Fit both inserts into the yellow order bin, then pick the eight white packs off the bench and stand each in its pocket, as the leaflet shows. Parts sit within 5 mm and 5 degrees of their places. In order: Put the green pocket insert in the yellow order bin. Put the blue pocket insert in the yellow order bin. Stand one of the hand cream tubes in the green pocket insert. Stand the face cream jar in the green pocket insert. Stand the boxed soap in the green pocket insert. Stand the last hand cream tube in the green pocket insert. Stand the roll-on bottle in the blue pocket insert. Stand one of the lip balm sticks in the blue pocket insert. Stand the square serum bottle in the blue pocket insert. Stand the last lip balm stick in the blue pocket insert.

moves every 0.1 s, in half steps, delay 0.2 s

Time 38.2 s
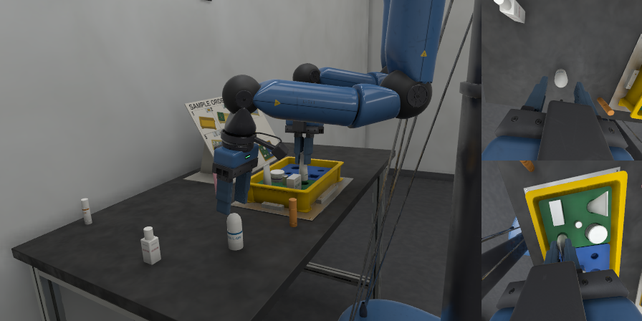C516 R541574493491599485415500553015e619523534 L494576427485598509554500584054e582523430

R500508500501500502500 L499516498
R500518500501498502500 L499532498499500498500
R501522502 L500540500
R501522502 L500544500
R501518502 L500538500
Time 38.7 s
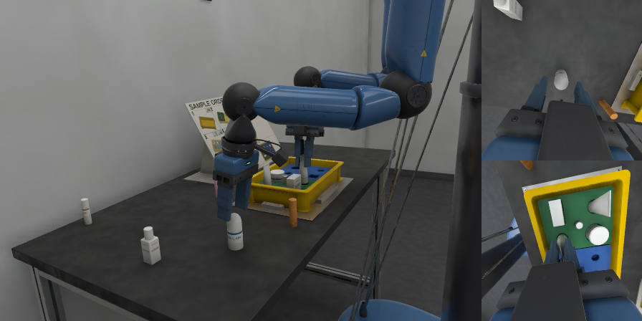C516 R542577493491599486415500552015e620523534 L494582427486599509554500584054e582523430

R500514500500500500514 L500526500500500500460
R500508500 L500516500500500500460
R500504500 L500510500500500500460
hold
L500500500500500500460
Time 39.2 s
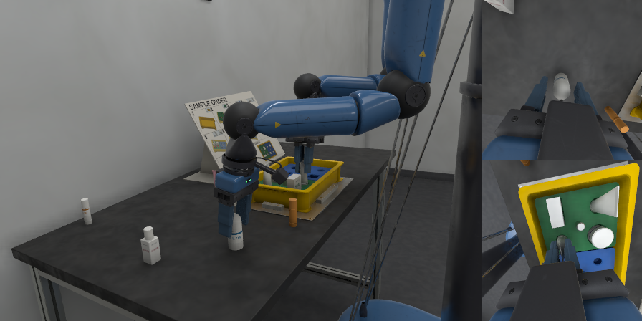C516 R542581493491599486415500552016e620523534 L494589427486599509554500584047e581523430

L500498500500500500467
hold
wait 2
R500478500 L501478502501502502500
R501456502 L503452505501504502500
R503452517498502501500 L509430516500508500500
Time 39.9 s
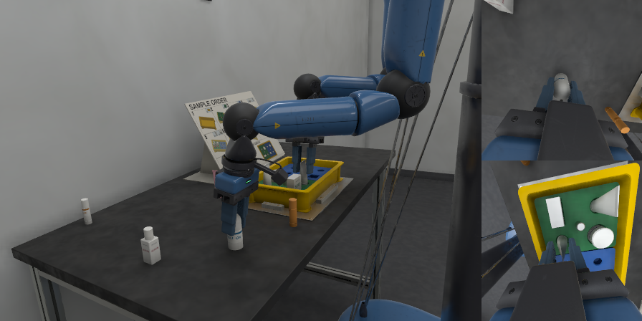C516 R542580493491599486415500552029e620523534 L494589427486599509554500584030e582523430

R504460535498506501500 L514416529499512498500
R504478555497508499500 L523416549499514498500
R505496569498510501503 L531426567502516499500
R504502580498510501500 L538444579502518499500
R506504588498510501505 L543458588502518499500
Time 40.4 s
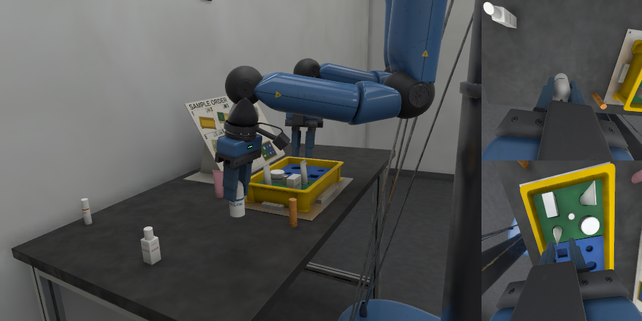C516 R542571502490598484417500556029e625523535 L498568435486599510562501578030e585523431

R507504597499512503500 L544470594502518499500
R506502604499512503500 L545478596502520499500
R506500607498512504500 L546486598502522499500
R505502605498512504503 L546494598502522499500
R503502606499512503500 L545498599502522499500
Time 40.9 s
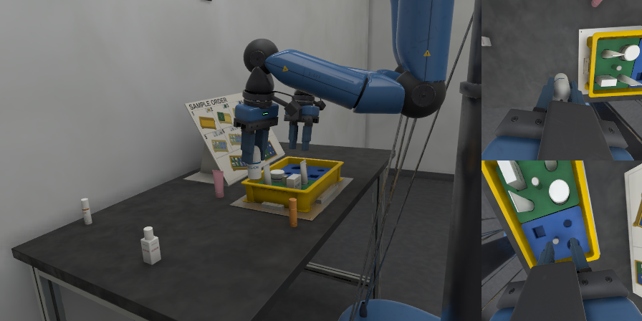C516 R543571528486597483424501565034e631522532 L509559460489599512575500566030e589523430

R503500606499510503500 L545502599502522499500
R503500606498510504500 L546504598502522499500
R504500608499510503503 L547506600502520499500
R502500609499508503500 L546506601502520499500
R502500609499508503500 L547508600502520499500
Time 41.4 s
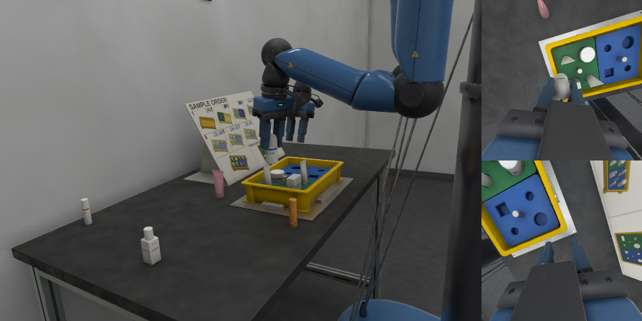C516 R544572557481596481431501572040e624523530 L522559487491599514587500549030e586523431

R504498608498508501500 L546512598502520499500
R504498608500508500500 L546516598502520499500
R506498607500508500500 L545522596502518499500
R506496607502508499500 L544528594502516499500
R501496607503506501500 L539538586502514499500
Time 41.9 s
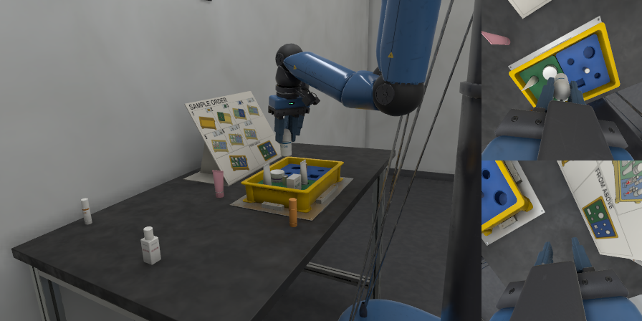C516 R545571587477595480437501577040e612523542 L534562514495599516595500532030e580522441

R496498606503508501500 L534548573501512502500
R486500597500510500500 L522548547501508502500
R476502587500510500500 L511540524502504499500
R469504575501512502500 L504524507
R463506565499512503500
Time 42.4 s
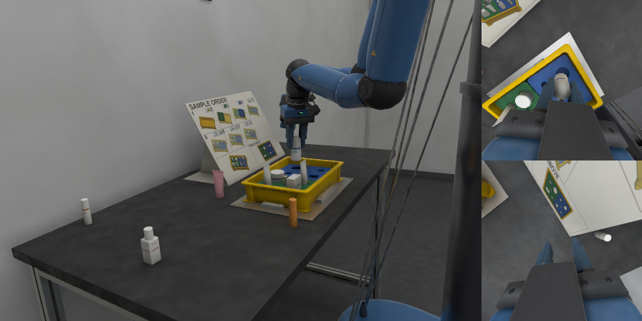C516 R543571616475595482443501582040e601517561 L542573532496599516598501522030e578521450

R456512557498512504500
R456518552500512504500
R466524538500510504500
R478526522499508503500
R489516509
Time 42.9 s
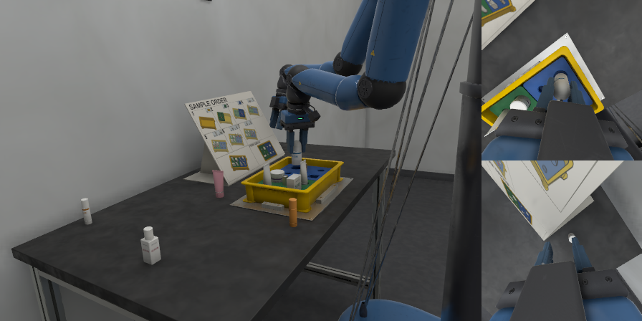C516 R533575632471594483452500588040e592508576 L543575532496598517598500522030e578521450

R497504502
hold
hold
R500520500 L498508501
R500542500502500499500 L498518501
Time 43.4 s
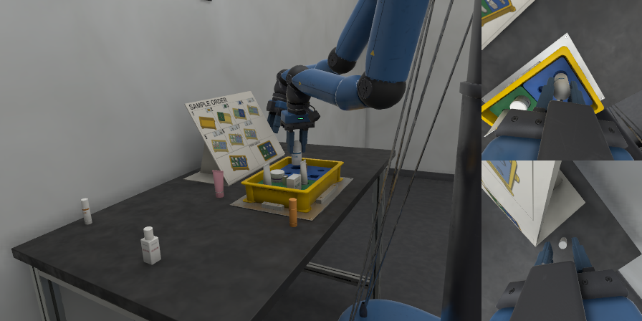C516 R531578634470594484454500589040e591507578 L543575532496598517598500522030e578521450

R500546500 L498524501
R500538500500500500460 L500524500
R500524500 L500518500
R500510500 L502514499500502500513
L500508500
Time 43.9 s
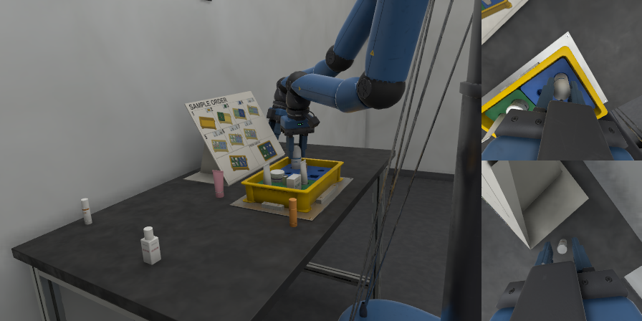C516 R530588634470594484454501589039e588504581 L542581533496598517598500522030e578521450

R502500499 L500502500
L500500500
hold
hold
hold
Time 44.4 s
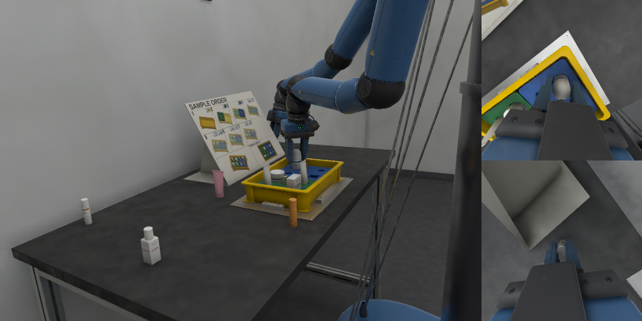C516 R531589634470594484454500589017e588504581 L542582533497598517598500521043e578521450

hold
R503482498 L500476500
R508464493 L499450498
R515460487502498499500 L496426493500496500500
R525464479 L488412484498492501500
R533468472500496500500 L469418462498490501500
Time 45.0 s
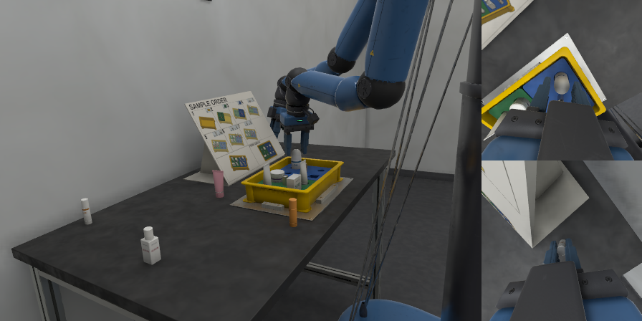C516 R532583633470594485454500589017e592508576 L542573532496598517597500522043e578521450

R535472469500496500500 L451434438500488500500
R534478467 L440458423500486500500
R534480462499498498500 L432476417499486498500
R539478450501496497500 L430490413497484499500
R544476436501496497500 L430498413498482501503
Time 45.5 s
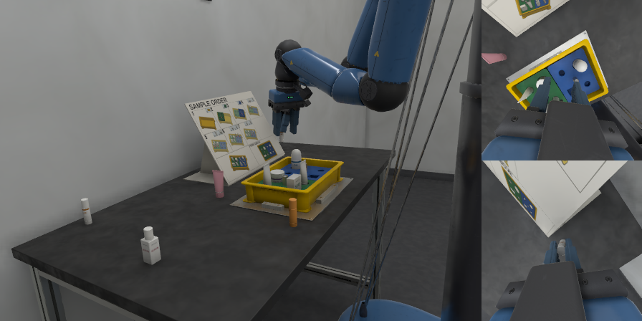C516 R542576624471594485452499588017e600516565 L529557516495598517594499533043e577522444

R540478420499496498500 L430506413498482501500
R532480406 L430510413498482501500
R518484398498498501500 L430514413500482500500
R504488394 L430518413500480500500
R499492393498500501500 L430518413498480501500
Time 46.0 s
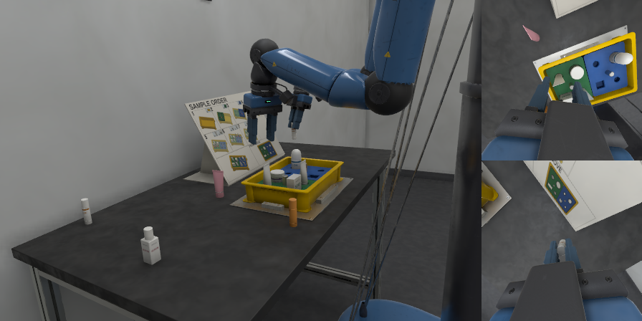C516 R551570602472595485449499586017e611522545 L510558492492599515587499548046e577522438

R500494394498502501500 L430518413498480501500
R503494395 L430518413498480501500
R504492394499500498500 L431516415498480501500
R505492396 L431516415499480503500
R507492395 L430518413499480503500
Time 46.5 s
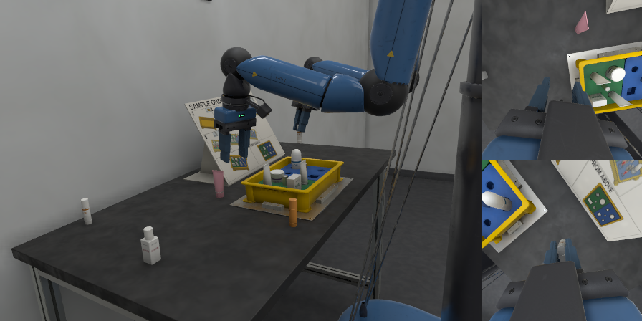C516 R552567572473595485450499587017e626523527 L491563468490599513577499564046e571522436

R505492396500500500500 L430518413498482501500
R503492395 L430518413498482501500
R498494400 L430518413498482501500
R496494408 L430520413498482501500
R492496424497500502500 L431520415498484501500
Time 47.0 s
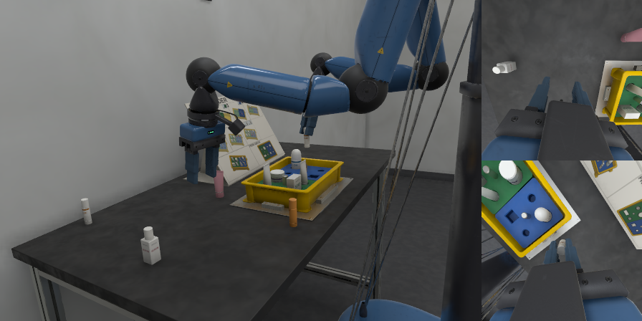C516 R553565544474595486450499587017e643520525 L473568444487599511565499576046e559519433

R489500440 L431520415498486501500
R482502448498502501500 L433522418498488501500
R478502453498502501500 L439524424500488500500
R471506457 L454524443
R467508461498502504500 L471520461498496501500
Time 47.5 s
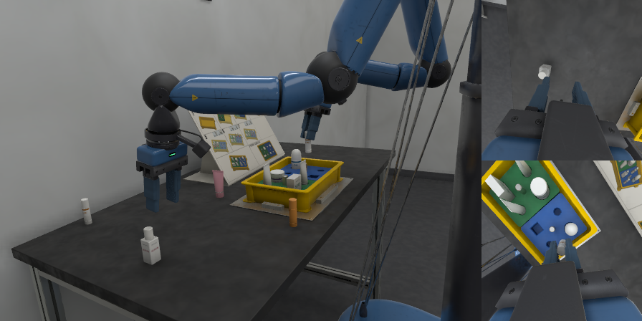C516 R550565527472595485451499587017e645519533 L455574422487599510554499584046e542511426

R461510472 L487512482
R457514481499502503500
R458520487498502501500
R458524491498502501500 L500500500
R466530496
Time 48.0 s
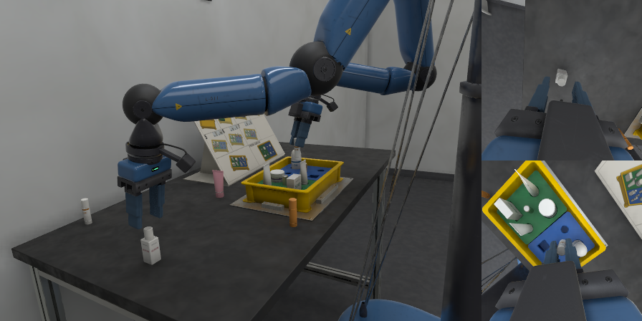C516 R539569519471594485453500588017e635522535 L451577417486599509553500585046e538508423

R478530498
R490518499499500503500
hold
R503500501
hold
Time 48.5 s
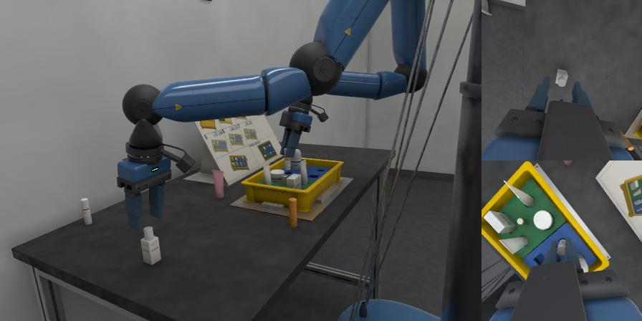C516 R533575519469594484453500588017e631522535 L451577417486599509553500585046e537508423

R500502500 L500502500
R498508501501502497500 L500516500501504502500
R498516501 L501532502501508502500
R499522498 L501544502
R500526500 L500548500
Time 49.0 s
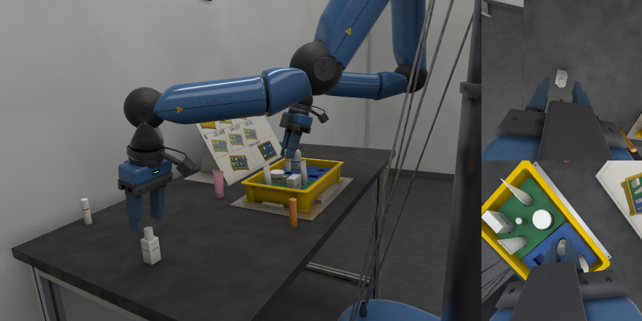C516 R533577519470594485454500589017e630522535 L451581417486599509555500583046e537508423

R500520500 L500540500
R500514500498500501512 L500530500500500500460
R500508500 L500518500501500502460
R503504501 L500508500501500502460
hold
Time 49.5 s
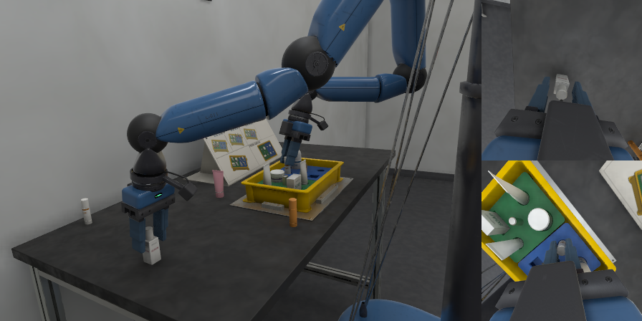C516 R533582519470594484454501589017e630522535 L451591417485598510556500583046e534506423

L500500500500500500463
hold
hold
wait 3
R500478500 L503478501500504500500
R499452503 L507456505500508500500
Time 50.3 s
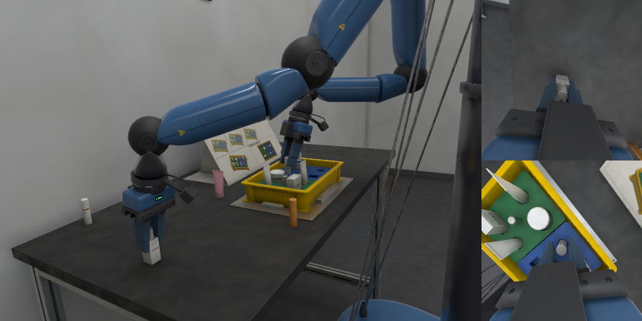C516 R533582519470594484454500589029e631522535 L451591417485598510556500583025e534506423

R503428514502500499500 L521438520500512500500
R507416528502500499532 L539432536499518498500
R514426557 L556438551499524498500
R520448583500500500540 L569452560502526499500
R523470597500500500540 L575468568502528499500
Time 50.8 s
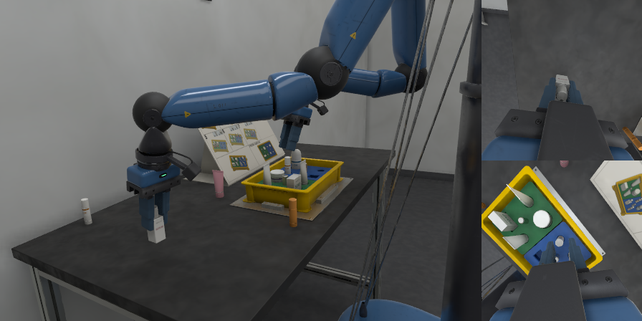C516 R534566523470594485454500589029e631522533 L457577423486598511565501576025e546513426

R524484604500500500540 L577478571500530500500
R525494605500500500540 L577484571499532498500
R524502606502500499531 L579486570501532497500
R524508604 L579486570502534499500
R522510596 L579486570502534499500
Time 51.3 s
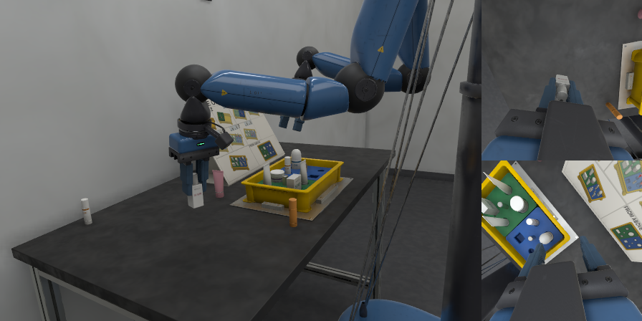C516 R540559551470594484454500589085e629523529 L477569442490599514583501555025e564520432

R517516571 L579486570500536500500
R511518544 L579486570500536500500
R506512522 L579484570501536497500
L579484570501536497500
L579486570502536499500
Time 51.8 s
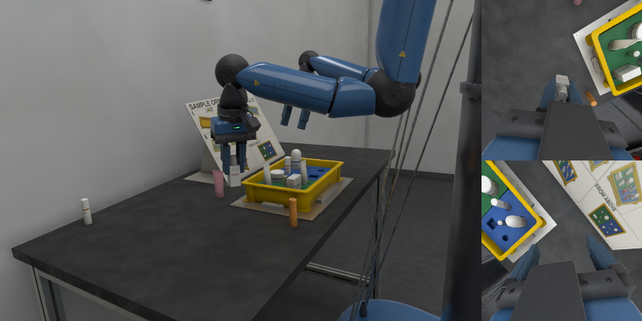C516 R545563570470594484454500589094e623523530 L499565461495599516597501525025e579523433

R500500500 L579486570502536499500
L579486570502536499500
L579486570500536500500
L579484570499534498500
L579486570501532497500
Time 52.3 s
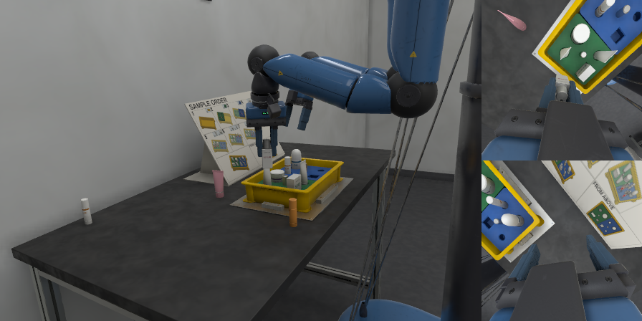C516 R545563570470594485454500589094e623523530 L520561480501599517600501491025e587523431

L578492568502532499500
L576500569502530499500
L575518568502528499500
L568538563502526499500
L552560547501522497500
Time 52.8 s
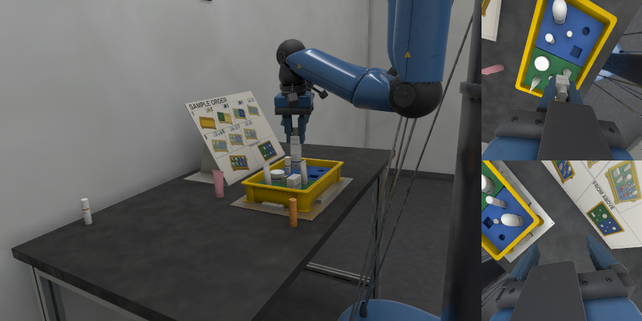C516 R545563570470594485454500589094e623523530 L542559499506599515592500462025e587523431

L534574531501520497500
L519566517502514499500
L507546505
L502524499501502502500
L500508500
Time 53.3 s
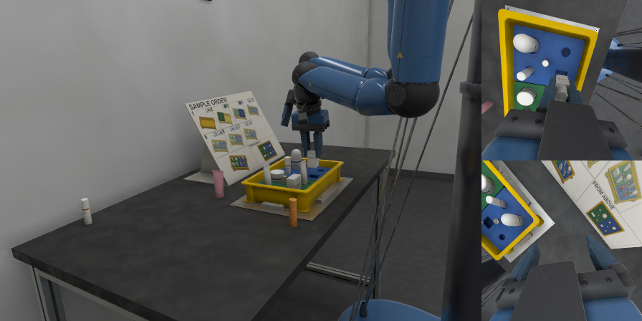C516 R545563570470594485454500589094e623523530 L552575509510599514584499446025e586523431

L501502502500500500500
hold
hold
L497506499
L496516498
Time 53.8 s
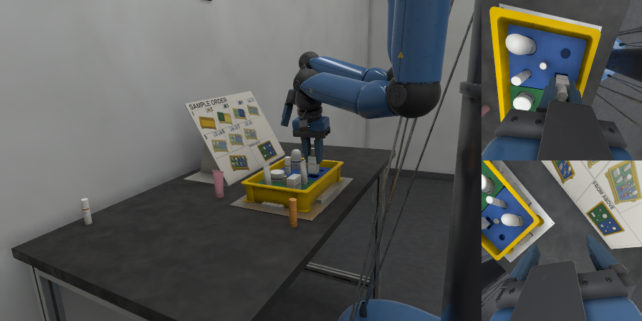C516 R545563570470594485454500589094e623523530 L552578509509599514584500446025e587523431

L499522498
L500524500
L500520500
L500514500500500500512
L500508500
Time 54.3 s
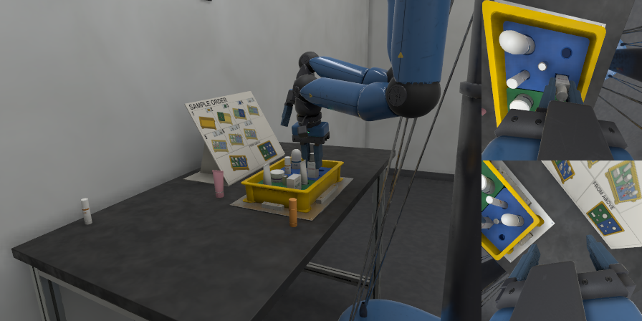C516 R545563570470594485454500589094e623523530 L552583508509599514584500446025e586523431

hold
L500500500
hold
hold
hold
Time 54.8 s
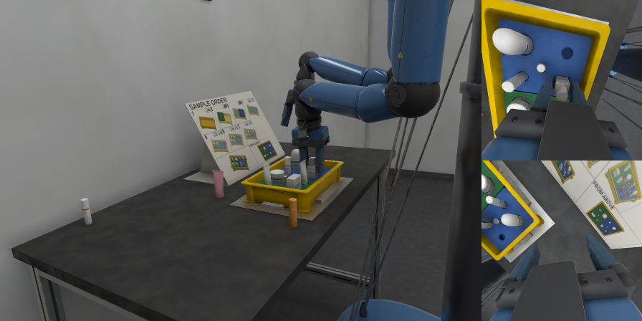C516 R545563570470594485454500589094e623523530 L552584509509599514584500446037e586523431

hold
L500478500
L498454497502498499500
L487440482502492499500
L474440462502486499500
L458456439502476499500
L446476420503468498500
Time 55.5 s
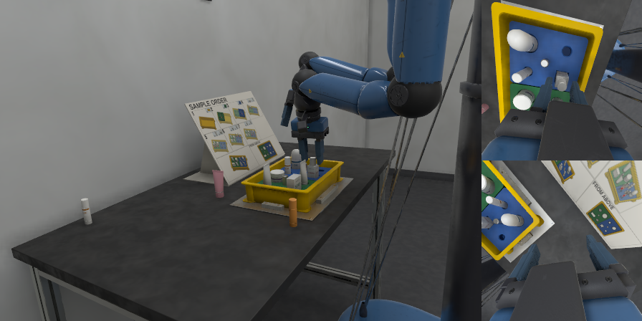C516 R545563570470594485454500589094e623523530 L550574506509598516586500449037e588523429

L439486413503462498500
L438490411503460498500
L438492411504458500500
L436494412504454500500
L436494412504450500500
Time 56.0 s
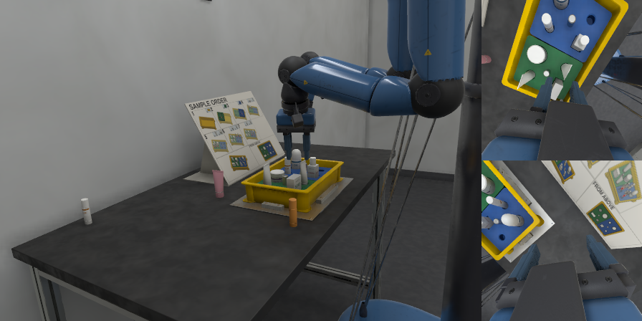C516 R545563570470594485454500589094e623523530 L535568484505597522598500480037e597522424

L435494410505450502500
L434494409505448502500
L433494410505446502503
L433494410505446504500
L434494409505444504500
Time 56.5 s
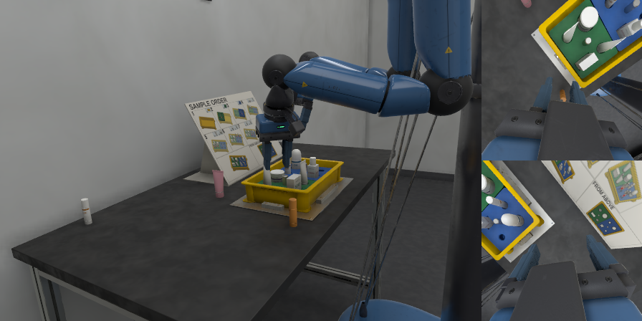C516 R545563570470594485454500589094e623523530 L517566459493596528596499527037e599522429

L434494409505444504500
L433494407503444505500
L433494407503442505500
L432494405504442507500
L432492405504444507500
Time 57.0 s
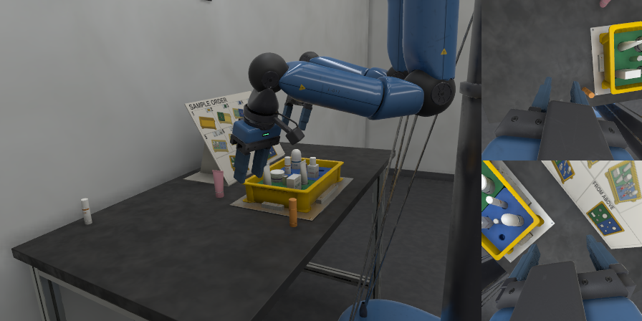C516 R545563570470594485454500589094e623523530 L500564434475594525570500571040e591523431

L434492404501444506500
L434494404501446506500
L434494404499446507500
L436492403499448507500
L436492403499450507500
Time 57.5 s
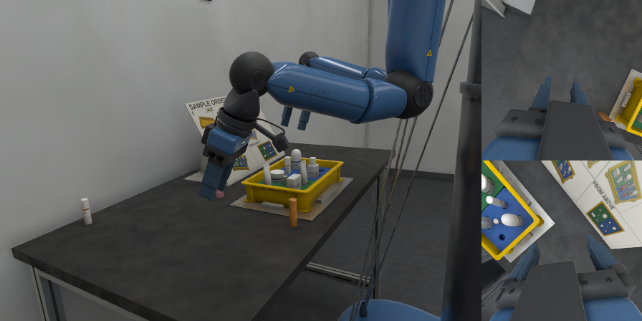C516 R545563570470594485454500589094e623523530 L482562408460591511525499597040e578523427

L436494403499452507500
L437496402499454507500
L437496402497456506500
L438496404497460506500
L440498407498464505500
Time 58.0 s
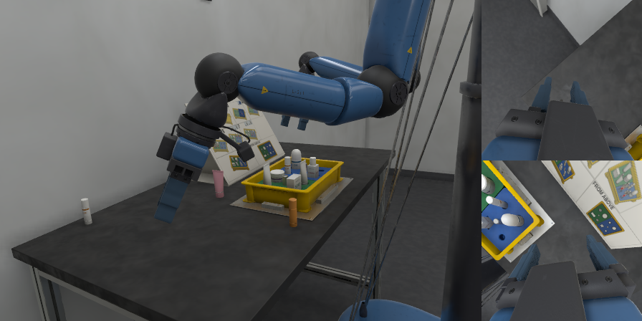C516 R545563570470594485454500589094e623523530 L465561381454588491480499598040e562519419

L447502415498468504500
L459506436497478502500
L474510458498488501500
L488506479
L497500495
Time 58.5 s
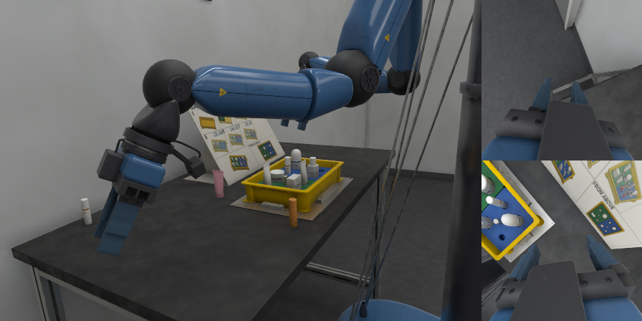C516 R545563570470594485454500589094e623523530 L451562360456587477454500589040e547512410

hold
hold
hold
B499502494
B498507484
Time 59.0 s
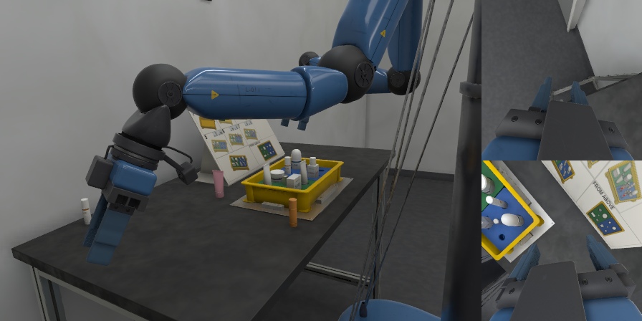C516 R545563570470594485454500589094e623523530 L450562358456587477453500588040e547511409

B498512473
B497516463
B495521453
B495525444
B495527437
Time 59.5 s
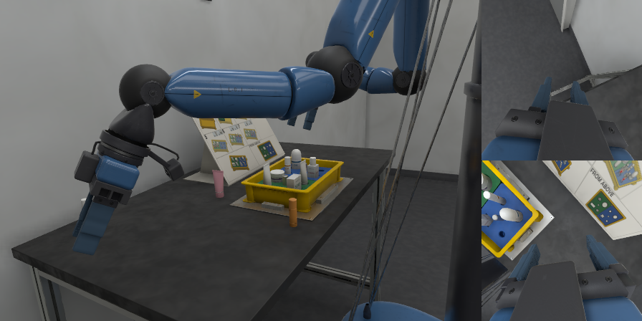C516 R554563572469594488463500593094e629523522 L439562370454587481462500592040e539511411

B495529431
B494532426
B494533424
B494533423
B494533423
